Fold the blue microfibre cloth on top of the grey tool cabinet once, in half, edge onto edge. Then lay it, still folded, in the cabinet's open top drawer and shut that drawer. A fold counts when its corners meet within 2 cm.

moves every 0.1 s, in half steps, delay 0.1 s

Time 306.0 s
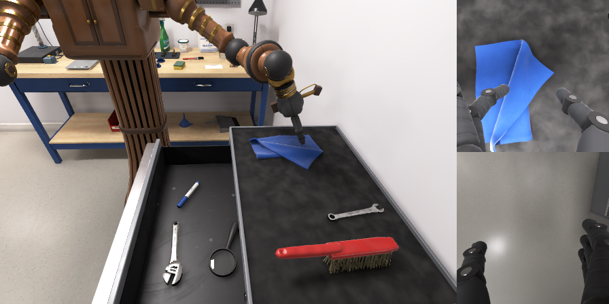C539 R329603345500600500600500506126t500425645i523574647m500574647r477574647e325574425 L560612405544590499498500400065t500542645i523399631m500459647r477397629e511575486

L508512491502498504500t500496500i500499499m500506500r500501501
L519526482502496510500t500497500i500498498m500503500r500500501
L529540475503496514500t500495500m500505500
L533548470505496515500t500495500m500505500
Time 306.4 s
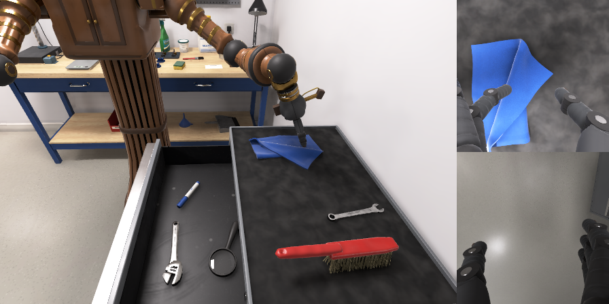C539 R329603345500600500600500506126t500425645i523574647m500574647r477574647e325574425 L562614403540592501499501400059t500540645i523400631m500463647r477397629e509575482

L530552470505496515500t500495500m500505500
L525554476503496511500t500495500m500505500r500499499
L514552485502498507500t500495500m500505500
L505548494t500498500m500501500
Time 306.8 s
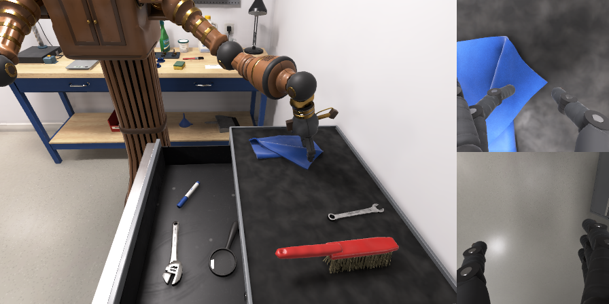C539 R329603345500600500600500506126t500425645i523574647m500574647r477574647e324574425 L568626397529596505502505400049t500535645i523400631m500468647r477399631e503572465

L503542500500500500500t500493499i500499499m500510498r500500499
L501534501t500499500i500498498m500501500r500499498
L500520500t500494498i500499499m500509498r500499499
L500508500t500499500i500496496m500497501
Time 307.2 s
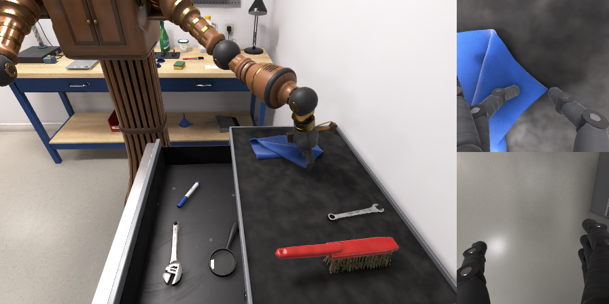C539 R329603345500600500600500506126t500425645i523574647m500574647r477574647e324574425 L569636396527596506502505400038t500530645i523401632m500475646r477401632e500570460

Li500496496r500498498
Lt500501501r500496496
Li500497498
Lt500502501r500496496
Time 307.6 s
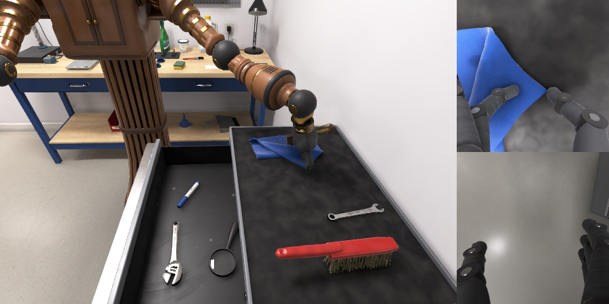C539 R329603345500600500600500506126t500425645i523574647m500574647r477574647e325574425 L569637396528596505502505400038t500529645i523401632m500473647r477402633e500570460

Li500497497
L500504500
hold
L500504503
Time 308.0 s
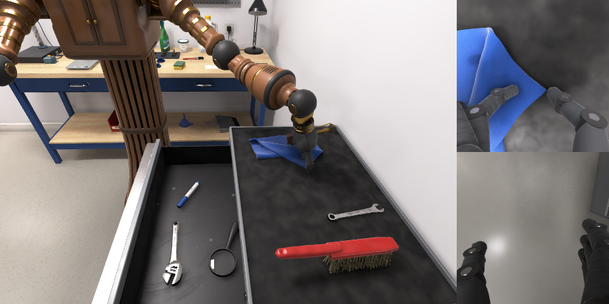C539 R329603345500600500600500506126t500425645i523574647m500574647r477574647e325574425 L569636396528596505502505400039t500529645i523398629m500472647r477402633e500570460

L500506506t500495500m500505500r500495496
L500506511
L501506517t500488500m500511500
L499506518t500492498i500502502m500511497r500498498
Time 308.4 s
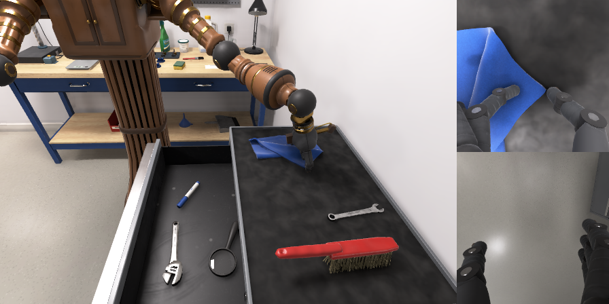C539 R329603345500600500600500506126t500425645i523574647m500574647r477574647e325574425 L569636397528596505502504400035t500528645i523397629m500475647r477400632e501571461

L499506518t500482494i500506505m500524490r500502502
L501506517t500475489m500534482r500505505
L500504511i500506505m500527486r500507506
L499502507t500482493i500506505r500507506
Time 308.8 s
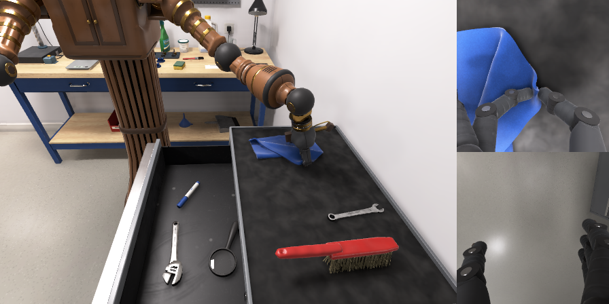C539 R329603345500600500600500506126t500425645i523574647m500574647r477574647e325574425 L569637400528596505502505400002t500514642i523402633m500494641r477401633e502574466

L499504504i500507505m500521489r500506504
Lt500482492i500507505r500504503
L500506503i500507504m500522488r500502501
Lt500481492i500507504m500523488
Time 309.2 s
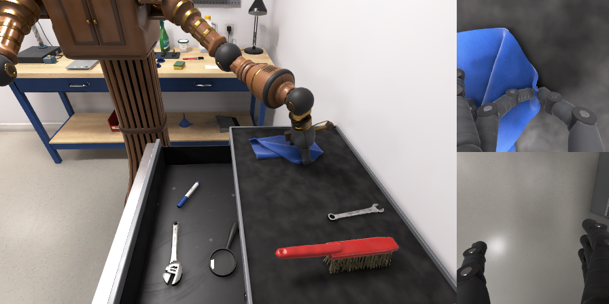C539 R329603345500600500600500506126t500425645i523574647m500574647r477574647e325574425 L569637401528596505502505400002t500513643i523409638m500494641r477411640e502574467

L500508503i500506504
Lt500481491i500507503r500503502
Lt500480491i500505502m500524487r500505503
Lt500480490i500502501
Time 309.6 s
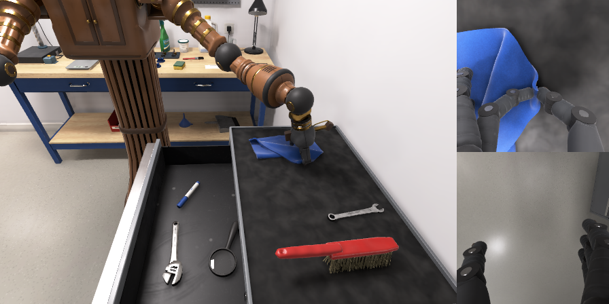C539 R329603345500600500600500506126t500425645i523574647m500574647r477574647e325574425 L569637401528596505502504400001t500513643i523417643m500494642r477412640e503574467

Li500503501m500524486r500502501
Lr500502501
L501500501500500500500
L502488504r500502501
L502474507500498500500r500502501
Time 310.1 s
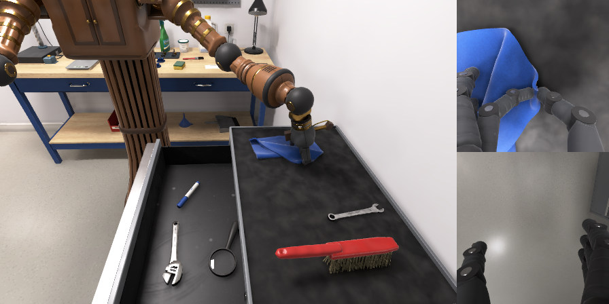C539 R329603345500600500600500506126t500425645i523574647m500574647r477574647e325574425 L569637401528596505502505400001t500513643i523422645m500494642r477415642e503574467

L503456514498492496500t500485494i500501501m500517492r500503501
L508444521495488493500t500491497i500502501m500509497r500503502
L511442532495490493500i500501501r500503501
L516444542495494493500t500488495m500514494
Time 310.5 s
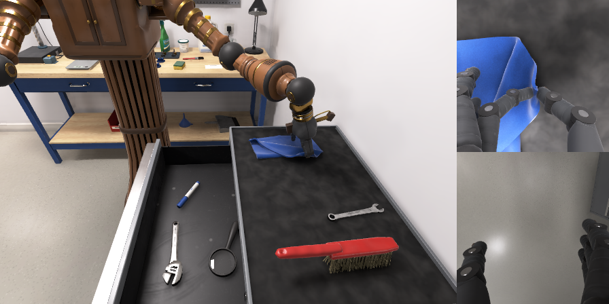C539 R329603345500600500600500506126t500425645i523574647m500574647r477574647e325574425 L570629404531595505507503400002t500514644i523423645m500494643r477418644e506574473

L520456552497502497500t500485493i500499500m500517491r500501500
L522468556499512499500t500483492m500520489r500502500
L519476547500514500500t500480490i500499499m500523487
L513484536501512501500t500478489m500526485
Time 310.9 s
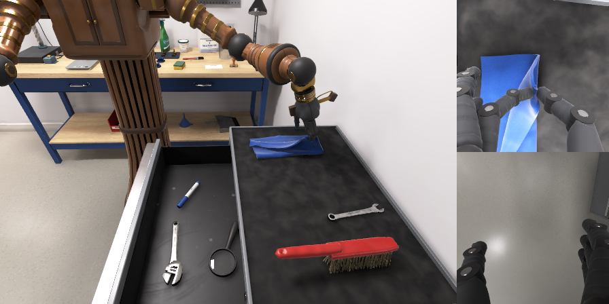C539 R329603345500600500600500506126t500425645i523574647m500574647r477574647e325574425 L574619414534594502506500400002t500513644i523423646m500494643r477421645e515569489

L505492518t500481490m500523487r500501501
L502496504t500487494i500501501m500515493r500502501
Lt500491497i500502501m500509497
Li500501500r500501500
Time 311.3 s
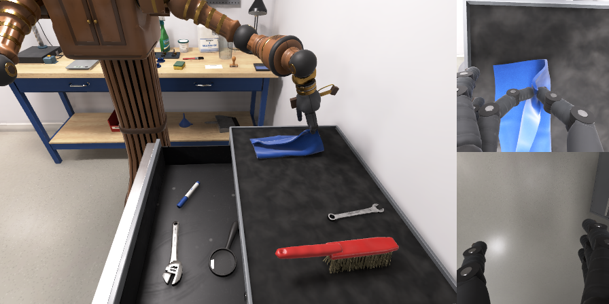C539 R329603345500600500600500506126t500425645i523574647m500574647r477574647e325574425 L576617419534594501500501400001t500513644i523422645m500494643r477423645e519565496

Lt500490496r500499500
Lm500510496
Li500499500
L502502507497506503500
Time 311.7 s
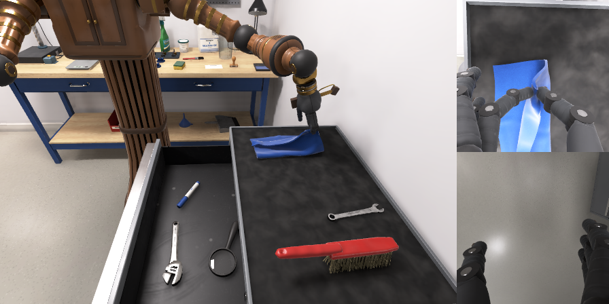C539 R329603345500600500600500506126t500425645i523574647m500574647r477574647e324574425 L576617419534594501500501400002t500514645i523424645m500494644r477423645e519565495

L504506517496514510500i500499500
L508508527494520516500t500488495m500512495
L510508534492526520500
L511510535494530519500
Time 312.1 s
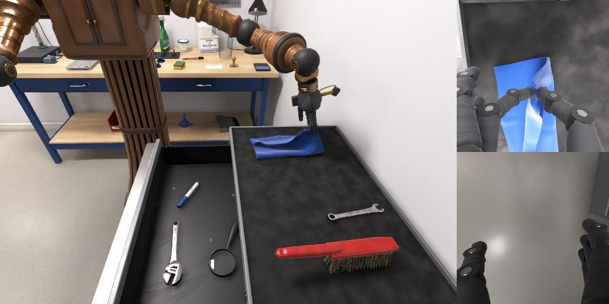C539 R329603345500600500600500506126t500425645i523574647m500574647r477574647e324574425 L576618422528596496492498400002t500514645i523422645m500494644r477423646e522559501

L511514532494532516500t500486494m500515493
L510518528496534513500t500484492m500519490
L510520528500534508500t500481491m500522488
L509524525502534504500t500483492m500520490
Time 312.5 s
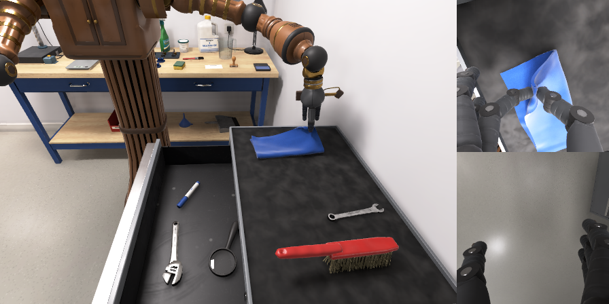C539 R329603345500600500600500506126t500425645i523574647m500574647r477574647e324574425 L578621429514598487469492405002t500513645i523422645m500494643r477423646e526548508

L509528525504532501500t500489495i500502501m500511495r500501500
L508534524507528498500t500490496i500501500m500510496
L506536517510522493500
L505536513512514487500r500499500
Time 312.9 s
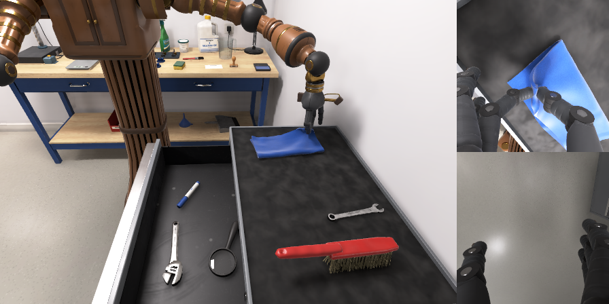C539 R329603345500600500600500506126t500425645i523574647m500574647r477574647e324574425 L580628434509599487447494415002t500513645i523423646m500494644r477424646e525550508

L503532508514508485500i500499500
L502524507509504490500
hold
hold
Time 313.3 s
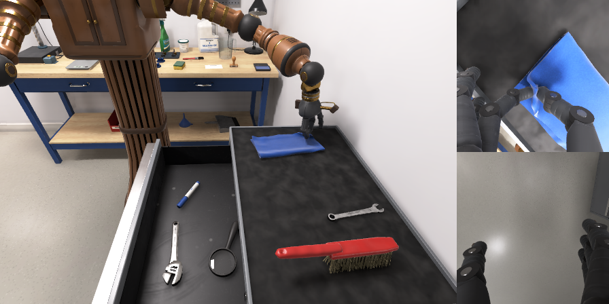C539 R329603345500600500600500506126t500425645i523574647m500574647r477574647e324574425 L581635436517598495441506420002t500513645i523423645m500494644r477423646e523558507

hold
hold
L500500500501502499500
Lm500510496
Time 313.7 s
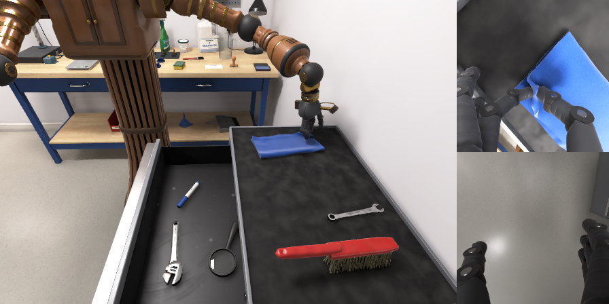C539 R329603345500600500600500506126t500425645i523574647m500574647r477574647e325574425 L581635436517598495441506420002t500513645i523423646m500494644r477423646e523558507

L500502500501500499500t500492496m500508497
L501500501504500498500t500493497m500506498
L500500503t500494498m500504499r500499499
Lt500495498i500498499m500503499r500498499
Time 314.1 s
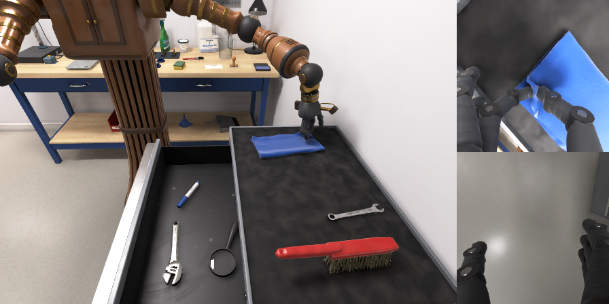C539 R329603345500600500600500506126t500425645i523574647m500574647r477574647e325574425 L581635436518598497440508420002t500513645i523423646m500493644r477423646e522559507

L500500500501500499500t500496499i500492496m500501500r500492496
L500500500504500498500t500499499i500483490m500497501r500486492
Lt500501500i500482489m500495502r500482488
Lt500502500i500484489m500494502r500484489
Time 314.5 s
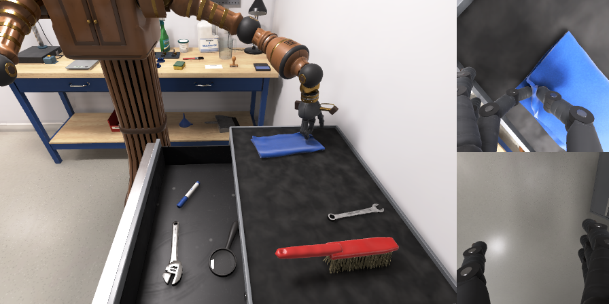C539 R329603345500600500600500506126t500425645i523574647m500574647r477574647e325574425 L581635436519598498440510420004t500513645i523415642m500492645r477416642e522560506

L501500501501500499500i500489491m500495501
L501500501503500497500t500504500m500496500r500494496
Lm500498500r500496497
L500502500503500500500t500504500
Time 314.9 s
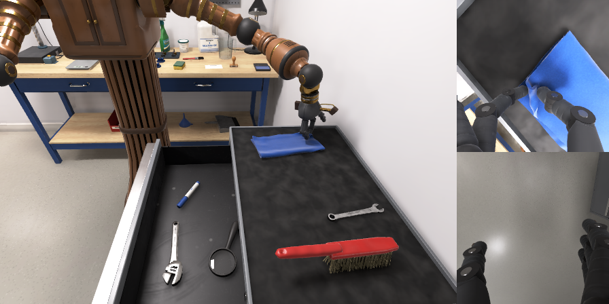C539 R329603345500600500600500506126t500425645i523574647m500574647r477574647e325574425 L582635436520598500440512421012t500515645i523399630m500486647r477400631e522561505

L500502500503500500500t500504501
L501500501504500498500t500504501m500498500
Lt500504501
Lt500505501m500498500
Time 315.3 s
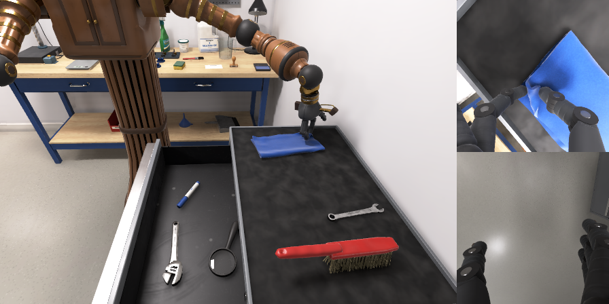C539 R329603345500600500600500506126t500425645i523574647m500574647r477574647e325574425 L582635437521598502441514421016t500518645i523398629m500485647r477397629e521562504

L499502501503500500500
L499502501504500498500t500505501m500498500
L500502500
L501502501501500499500t500505501
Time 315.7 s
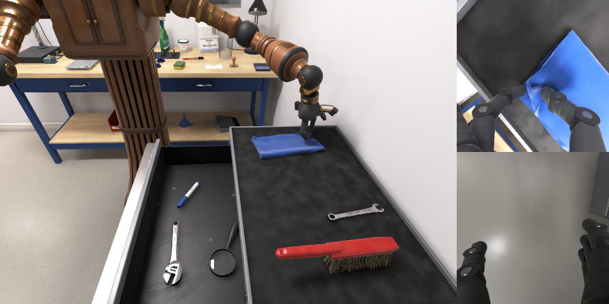C539 R329603345500600500600500506126t500425645i523574647m500574647r477574647e325574425 L582635437521598504441516421020t500520645i523398629m500483647r477397629e521563503

L505502507m500499500
L510502512503500500500
L518504522
L521504527m500499500
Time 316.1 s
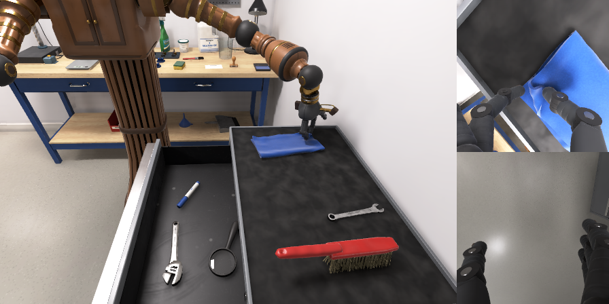C539 R329603345500600500600500506126t500425645i523574647m500574647r477574647e325574425 L583635438522598505441517421024t500523645i523398629m500481647r477397629e521562503

L524500530
L524492533t500505500m500495500
L518470525t500508500m500493500
L506446511t500506499m500496500
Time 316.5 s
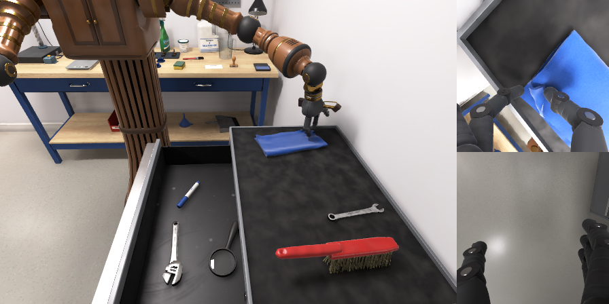C539 R329603345500600500600500506126t500425645i523574647m500574647r477574647e325574425 L587634444521598505441517421028t500525646i523398629m500480647r477397629e523558506

L479438494501504501500t500508499m500491500
L450444481503508506500t500502500m500495500
L425458469506510511500t500505500m500491500
L411472461508514512500t500502500m500495500
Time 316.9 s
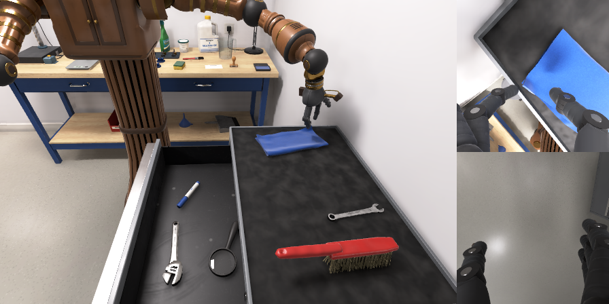C539 R329603345500600500600500506126t500425645i523574647m500574647r477574647e325574425 L583623443521598506438518423044t500533645i523398629m500471647r477397629e527542509

L406482457505518513500t500506500m500493500
L406486457502522513500t500504500m500497500
L405490459500528511500t500505500m500495500
L403494457496536510500t500504500
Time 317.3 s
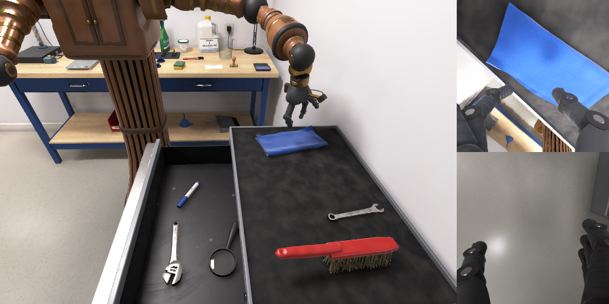C539 R329603345500600500600500506126t500425645i523574647m500574647r477574647e325574425 L563618434513599507427514433054t500537645i523398629m500465647r477397629e527542509

L403498457492544509500t500504500m500496500
L405502459489548509500t500504500m500497500
L409504460489548509500
L416504461490544507500m500498500
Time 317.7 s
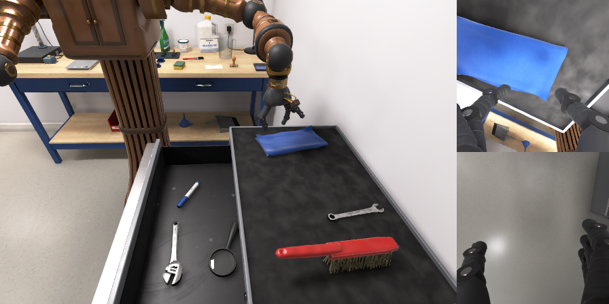C539 R329603345500600500600500506126t500425645i523574647m500574647r477574647e325574425 L542618424508600499409507459062t500541645i523398629m500461647r477397629e526547509

L435504470492536506500
L455502481493524505500
L477500490497512503500
hold
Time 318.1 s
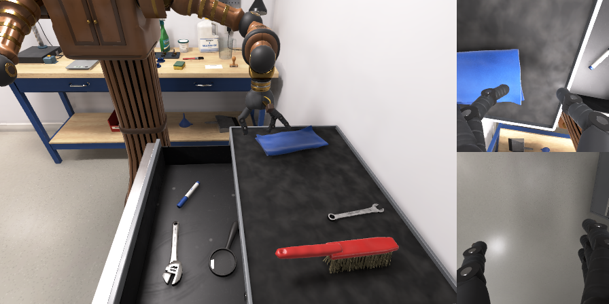C539 R329603345500600500600500506126t500425645i523574647m500574647r477574647e325574425 L527619417503600492401501484065t500542645i523398629m500459647r477397629e523556508

hold
hold
L514502508501492501500t500499500m500501500
L532504513501482501500t500495499i500501501m500508499r500501501
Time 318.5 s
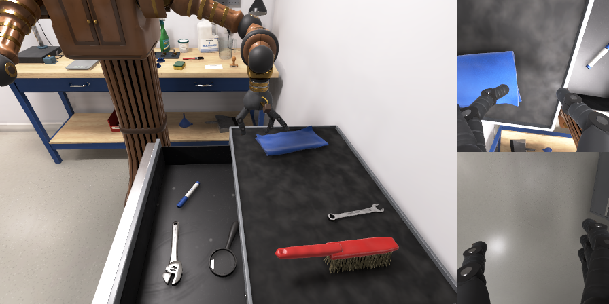C539 R329603345500600500600500506126t500425645i523574647m500574647r477574647e325574425 L527619417502600492401501486066t500542645i523398629m500459647r477397629e523557507

L547506519503474503500t500497500i500500501m500503500r500500499
L558506523504468504500t500495500i500501501m500507500r500501500
L563506526506466503500t500486499i500504504m500518497r500502502
L565506524504464501500t500495500i500499500m500505500r500498498
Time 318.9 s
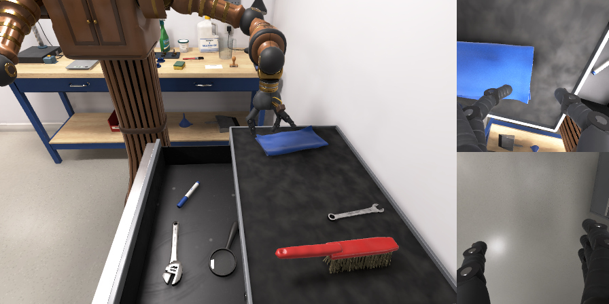C539 R329603345500600500600500506126t500425645i523574647m500574647r477574647e324574425 L536620421501600494405499468057t500539645i523398629m500464646r477400631e525552508

L566508526504464501500t500495500m500502500
L566510528504464501500t500495500i500500499m500506500r500497497
L569510528503464500500t500489498i500503503m500517496r500501500
L572510528503464497500t500496501i500499499m500504501r500496497
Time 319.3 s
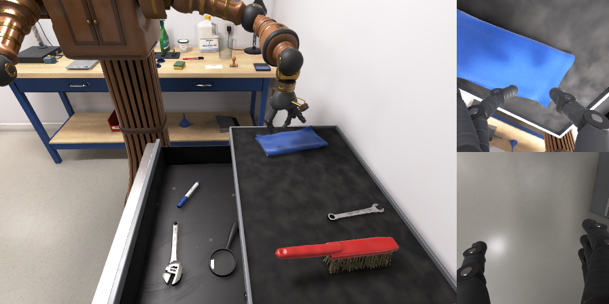C539 R329603345500600500600500506126t500425645i523574647m500574647r477574647e324574425 L550622426500600498418499443041t500531645i523399630m500473646r477401632e526549508

L573512530501464496500t500499500m500499501
L575516531500464494500t500496500i500498498m500503500r500496496
L578516531500464494500t500498501i500498498m500500501r500496496
L576516532498466493500t500497499i500499499m500504499r500497497
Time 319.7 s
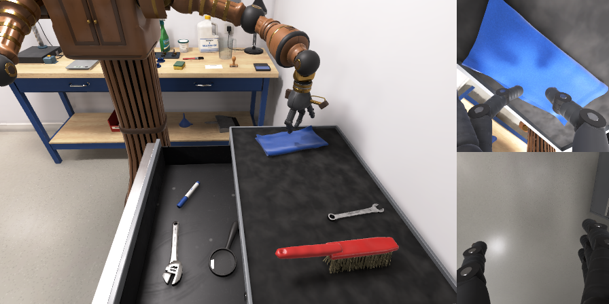C539 R329603345500600500600500506126t500425645i523574647m500574647r477574647e324574425 L567625433503600499436501423029t500526644i523399630m500480646r477401632e525550508

L569522534498470493500t500490498i500504503m500513496r500499499
L559526533500476494500t500499500i500499500m500501500r500496496
L541530530501486496500t500494499i500502502m500507498r500497498
L524530525500494497500t500501501i500497498m500493503r500497498
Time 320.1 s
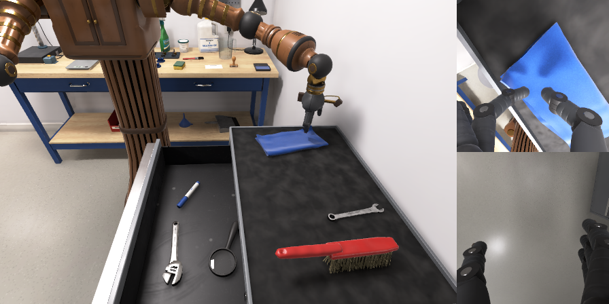C539 R329603345500600500600500506126t500425645i523574647m500574647r477574647e324574425 L582630441506600500455502411014t500520644i523400631m500488644r477403634e523556505

L511528521m500494502r500496496
L508522518r500497497
L503512511r500496496
L502504504t500501501r500496496
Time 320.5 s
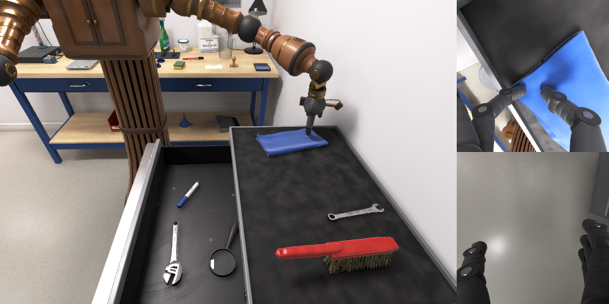C539 R329603345500600500600500506126t500425645i523574647m500574647r477574647e324574425 L585636445507600500458503409019t500520644i523398630m500483646r477401632e523558505

Lm500497501
Lm500496501
L501500501
L500480500
